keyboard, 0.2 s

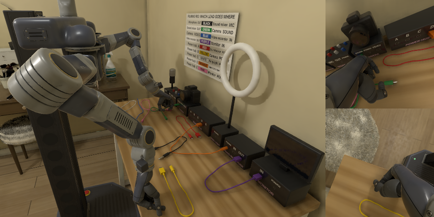R -3 541 423, 69 71 -16, -72 64 -25, 0, tips 30 55 118, 19 39 120, 6 45 63, -10 43 56, -22 42 51. L 24 524 1073, 7 97 -24, -83 -7 -56, 14, tips 18 -27 106, 17 -67 108, 6 -44 74, -10 -40 66, -21 -39 60. Base. Camera 567, 0 43 91, 100 0 0

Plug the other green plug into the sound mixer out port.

L> f5 s5 e4 x1
